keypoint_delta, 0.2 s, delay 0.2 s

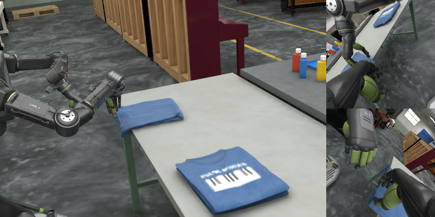R -302 719 1719, 0 100 3, -35 -3 94, 39, tips 15 20 125, 21 74 126, 4 74 125, -12 75 122, -27 77 109. L -447 725 1708, -2 100 0, -97 -2 26, 41, tips 15 -19 124, 21 -75 126, 4 -75 126, -13 -75 121, -28 -78 109. Base. Camera 1611, -4 39 92, 100 9 0

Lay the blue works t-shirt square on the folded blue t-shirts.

R499502486500511469485484580t500468498i500531499m500532500r500531500l500527493 L501500513443494538535507473t500531499i500471499m500469499r500469500l500474493 B500500500
